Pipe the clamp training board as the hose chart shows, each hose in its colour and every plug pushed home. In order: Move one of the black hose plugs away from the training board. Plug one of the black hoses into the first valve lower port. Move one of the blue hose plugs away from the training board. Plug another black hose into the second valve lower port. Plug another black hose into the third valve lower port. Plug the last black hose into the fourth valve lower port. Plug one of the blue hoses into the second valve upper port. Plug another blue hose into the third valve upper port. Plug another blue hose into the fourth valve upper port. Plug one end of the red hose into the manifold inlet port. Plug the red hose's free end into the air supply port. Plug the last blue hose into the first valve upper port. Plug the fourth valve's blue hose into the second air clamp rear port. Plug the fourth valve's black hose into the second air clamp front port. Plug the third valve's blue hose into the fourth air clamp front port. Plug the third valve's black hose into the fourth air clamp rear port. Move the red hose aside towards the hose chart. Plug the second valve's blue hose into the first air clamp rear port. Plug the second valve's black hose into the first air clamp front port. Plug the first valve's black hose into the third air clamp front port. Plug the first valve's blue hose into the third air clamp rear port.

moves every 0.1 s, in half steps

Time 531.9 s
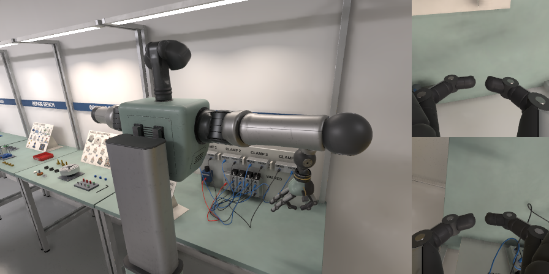C518 R588641442501600508401500516012t500484629i523602629m500514631r477603629e578540370 L416645595507600505434501575012t500515629i523398629m500486630r477399631e354556551

hold
hold
hold
hold
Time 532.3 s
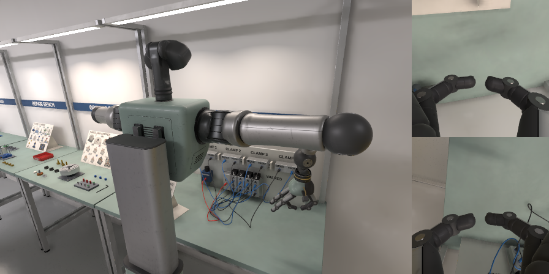C518 R588641442501600508401500516012t500484629i523602629m500514631r477603629e578540370 L416645595507600505434501575012t500515629i523398629m500486630r477399631e354556551

hold
hold
hold
hold
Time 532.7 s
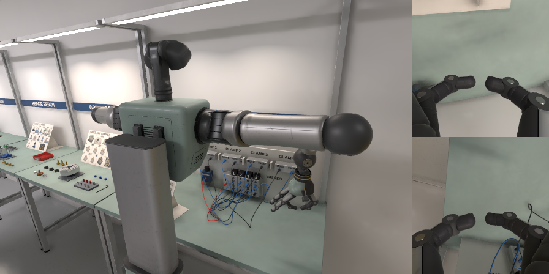C518 R588641442501600508401500516012t500484629i523602629m500514631r477603629e578540370 L416645595507600505434501575012t500515629i523398629m500486630r477399631e354556551

done
